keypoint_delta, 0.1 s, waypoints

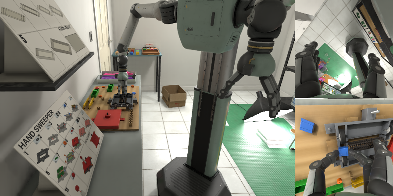R -173 538 1305, 2 96 -27, 3 -27 -96, 21, tips 0 -21 145, 23 80 145, 0 18 147, -23 78 145. L 296 242 516, 0 100 0, -72 0 69, 126, tips 0 76 145, 23 -74 147, 0 -74 147, -23 -74 147. Base. Camera 1400, 0 41 91, 100 0 0

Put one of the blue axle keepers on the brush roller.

R500500500500501504500499495t500499500i500501500m500501500r500500500 L500500500501500500501500500 B500500500
